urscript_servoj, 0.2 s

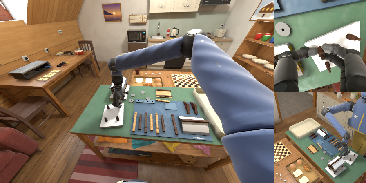R joints 103 4 -109 97 -69 17 20, 660 157 883, -12 5 -99, -95 30 13, 9, tips 0 -18 158, 15 13 160, -15 13 160. Torso joints 650. Base. Camera 142 -27 1478, 76 5 -65, 4 -100 -2
servoj([1.7904, 0.0713, -1.9037, 1.6856, -1.1977, 0.2969, 0.3549])
rq_move(241)
set_thumb([0.000, -0.018, 0.158])
set_index([0.015, 0.013, 0.160])
set_middle([-0.015, 0.013, 0.160])
set_torso([0.650])
set_base([0.000, 0.000, 0.0000])

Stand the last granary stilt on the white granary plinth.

servoj([1.7708, 0.0563, -1.9047, 1.6733, -1.1871, 0.2809, 0.3594])
rq_move(255)
set_thumb([0.000, -0.013, 0.155])
set_index([0.015, 0.008, 0.157])
set_middle([-0.015, 0.008, 0.158])
set_base([0.000, 0.000, 0.0003])
